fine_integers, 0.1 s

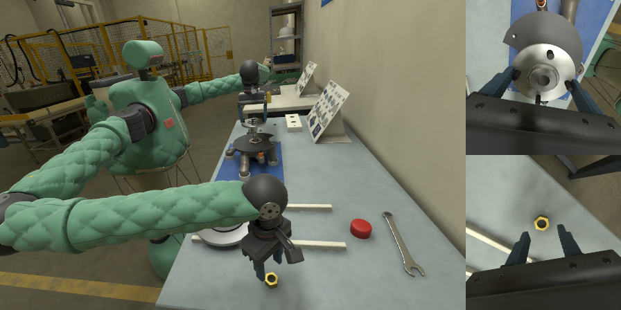R 689 -653 67, 0 0 -100, -61 -80 0, 50. L 586 -38 228, -1 0 -100, -100 -5 1, 99. Base. Camera 729 -973 535, -24 86 -45, 97 21 -12
68904,-65281,6654,-29730,10037,0,4967,58577,-3821,22815,22682,-21637,-8,9922,0,0,0

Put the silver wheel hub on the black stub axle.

68890,-65290,6659,-29736,10038,0,4967,58584,-3890,22663,22680,-21642,-8,8921,8,0,-1
